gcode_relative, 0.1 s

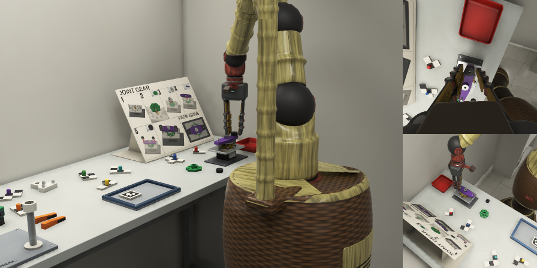R 523 -386 109, 0 0 -100, -93 -36 0, 34. Camera -708 1163 599, 65 -72 -25, -74 -67 -1

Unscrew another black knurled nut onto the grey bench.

G91 G1 X0.9 Y-0.2 Z-0.1 A0.0 B0.1 C-12.0 S33.7
